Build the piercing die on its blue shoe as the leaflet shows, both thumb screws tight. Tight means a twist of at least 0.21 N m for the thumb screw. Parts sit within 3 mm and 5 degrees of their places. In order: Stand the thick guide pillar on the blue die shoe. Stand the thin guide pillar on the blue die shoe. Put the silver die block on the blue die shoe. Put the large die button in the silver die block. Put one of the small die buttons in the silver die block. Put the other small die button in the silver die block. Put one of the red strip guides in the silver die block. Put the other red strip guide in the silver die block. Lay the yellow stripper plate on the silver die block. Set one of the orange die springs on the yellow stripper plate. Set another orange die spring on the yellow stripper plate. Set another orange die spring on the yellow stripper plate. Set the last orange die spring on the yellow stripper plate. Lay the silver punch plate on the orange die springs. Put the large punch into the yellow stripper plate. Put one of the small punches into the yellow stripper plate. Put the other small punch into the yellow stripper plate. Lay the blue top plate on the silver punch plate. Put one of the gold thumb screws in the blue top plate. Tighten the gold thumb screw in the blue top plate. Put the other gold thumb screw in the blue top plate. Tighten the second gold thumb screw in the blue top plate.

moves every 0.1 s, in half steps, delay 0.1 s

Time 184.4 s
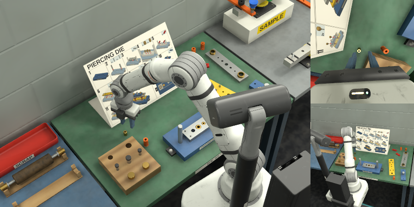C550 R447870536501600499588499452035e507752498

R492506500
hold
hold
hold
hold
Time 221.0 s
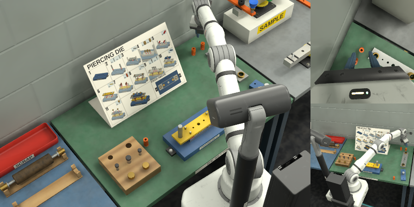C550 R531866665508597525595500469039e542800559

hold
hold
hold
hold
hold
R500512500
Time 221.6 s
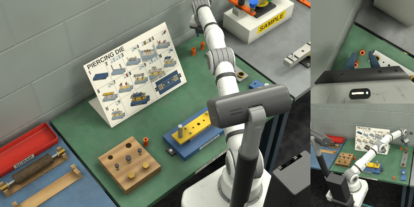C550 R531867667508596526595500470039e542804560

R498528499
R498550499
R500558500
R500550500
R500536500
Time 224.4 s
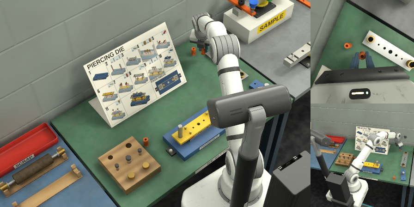C550 R531869642507596526596501471018e542775546

R497470379
R498470377
R498472377
R497474379
R497474379
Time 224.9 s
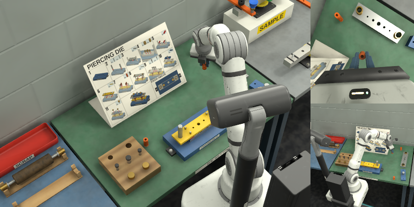C550 R530861610508596526596501470018e543752524

R499474379
R498476377
R498480377
R498482377
R497488379
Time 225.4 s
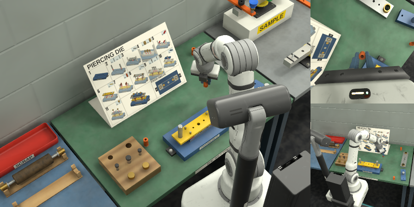C550 R530855578508596526596500470018e546739498

R497494380
R498504398
R498514418
R498520449
R497520474
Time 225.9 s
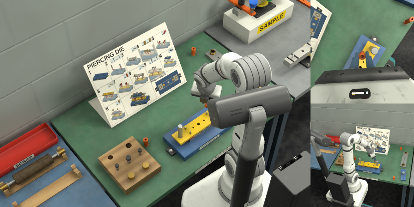C550 R530857550508596526595500470018e551733476

R498516491
R501510498
hold
R500500500
hold
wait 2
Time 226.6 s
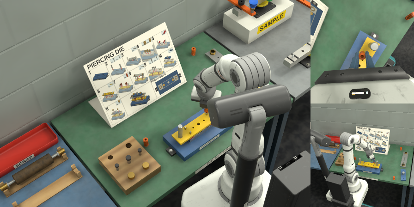C550 R530859549508596526595500470018e551733477

R500510500
R500522500
R500526500
R501522498
R501516498
R500512500
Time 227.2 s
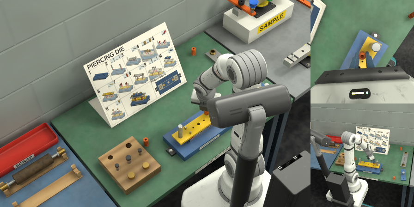C550 R530864549508596526595500470018e549734482

R500506500
hold
hold
R500500500500500500510
R500500500500500500509
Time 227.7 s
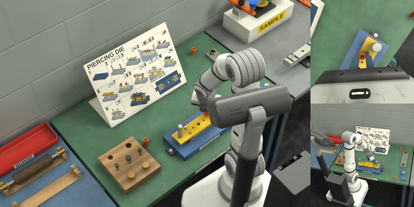C550 R530865549508596526595500470018e548734483

hold
hold
hold
hold
R500482500
R499466498
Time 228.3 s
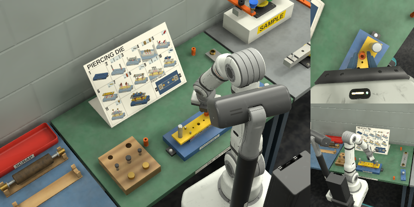C550 R530865549508596525595500470027e548734483

R488460492499502502500
R470466487497506503503
R438476478493512504500
R408486465490516505504
R388498455487518509500
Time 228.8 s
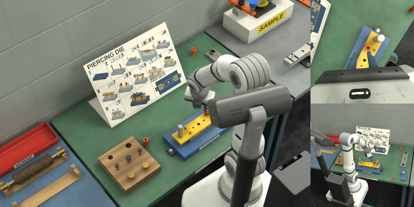C550 R520857545507597522593501464031e550733476

R381504451487520511500
R379508451485522508500
R377512450485522508505
R377516450485522508500
R381520449485520508500
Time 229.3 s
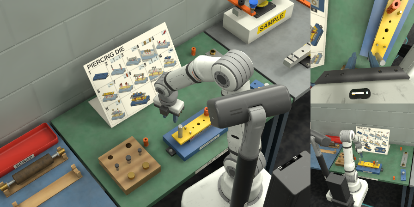C550 R489858532504599509585502447036e539735481

R396528456486518506500
R414534465488516505500
R444534478493510504500
R468528489497506503500
R487520496
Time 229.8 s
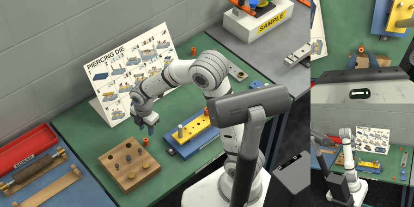C550 R468866523502600500577499436036e523741487

R496512499499500502500
hold
hold
R500500500
hold
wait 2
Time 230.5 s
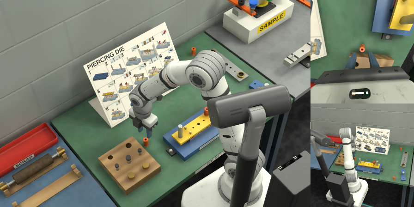C550 R466868523500600500577499436036e521742488

R500514500
R500530500
R500548500
R500558500
R500552500
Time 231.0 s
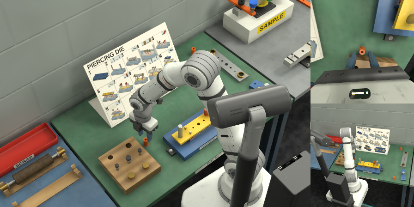C550 R466875523501600500577499436036e517744491

R500536500
R500520500
R500510500500500500475
R500504500
hold
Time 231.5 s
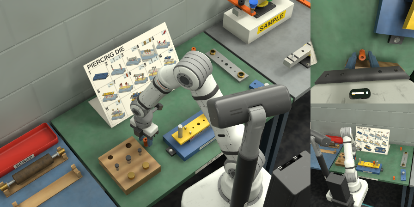C550 R466883523501600500577499436036e512748494

hold
hold
hold
hold
R500500500500500500492
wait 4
R502484501
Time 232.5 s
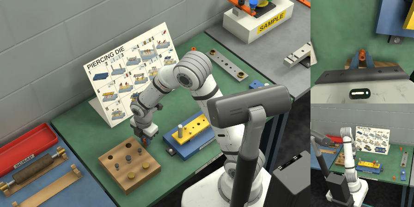C550 R466883523501600500577499436019e512748494

R506464500500496500500
R524438503500484500500
R545420509500468500500
R567408513500456500500
R579404514500446500500
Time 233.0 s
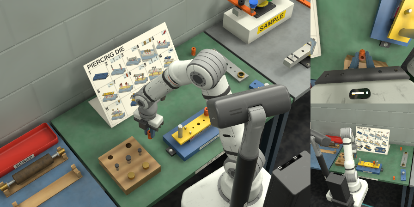C550 R475866525500600500588500453019e527739487

R587404515501440498500
R589408515501438498500
R593424516501438498500
R591448516501438498500
R577494514501446498500
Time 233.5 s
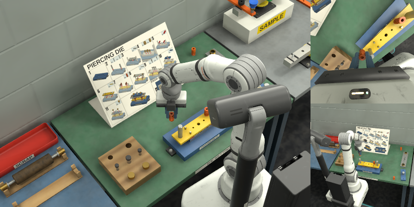C550 R496846528499600500600501501019e547733475

R559536511501458498500
R536560506499474496500
R518562503501488498500
R506546502
R502528501
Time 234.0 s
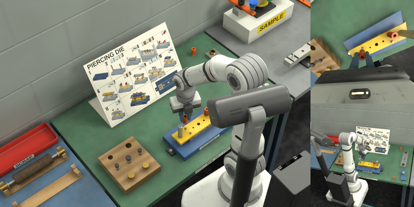C550 R507857530500600500596500528019e547734477

R500516500500500500500
R500510500
R500504500
hold
hold
R500500500
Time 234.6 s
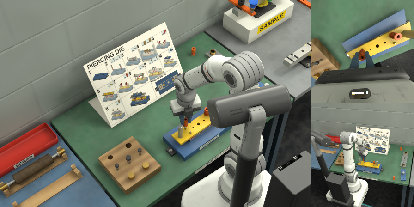C550 R507860530500600500596500528019e546734479

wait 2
R500510500
R501522498
R501526498
R500522500
R500516500
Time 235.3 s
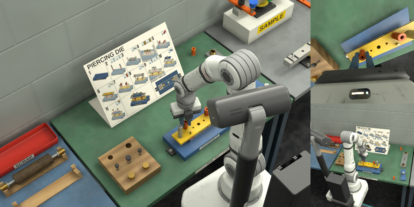C550 R507864530500600500596500528019e544735481

R500512500
hold
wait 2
R500500500500500500510
R500500500500500500508
hold
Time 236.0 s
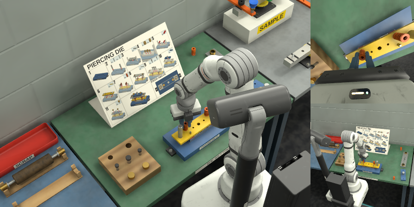C550 R507866530500600500596500528019e543735483

hold
hold
hold
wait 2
R500482500
R501468502
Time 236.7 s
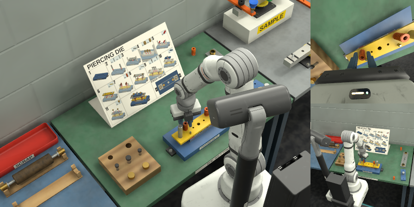C550 R507866530500600500596500528027e543735483

R502464513
R504470530
R505478562502500501500
R509488592504500501503
R513496616
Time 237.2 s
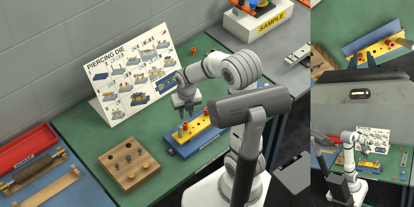C550 R508858542499600501596501528027e544735484

R514500627504500501504
R514502631
R514504631504500499500
R512508632506500500500
R512508632
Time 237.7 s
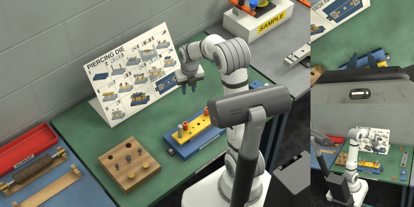C550 R511858573498600503596501528031e541741502

R514508631506500502503
R514508631506500502500
R514508633506500502500
R512510632506500500500
R513512631506500500500
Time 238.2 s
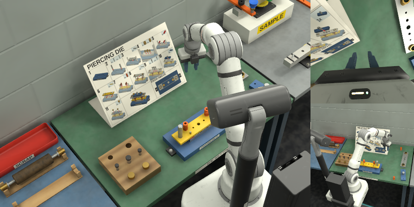C550 R515860608497600507596501528034e539753524

R512512631506500502503
R513512631506500502500
R512514631
R511516620506500502500
R510518605
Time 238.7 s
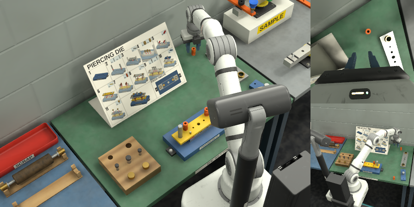C550 R518864645496599510596501529037e539782550

R507514577
R504514551
R501510527
R501508513
R499504504502500501500
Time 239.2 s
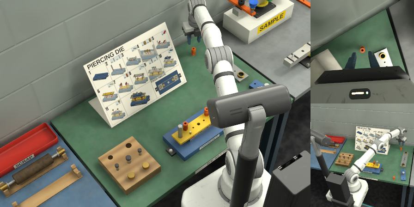C550 R520867657496599512596501529037e540800559

hold
hold
hold
hold
R500512500
R500528500
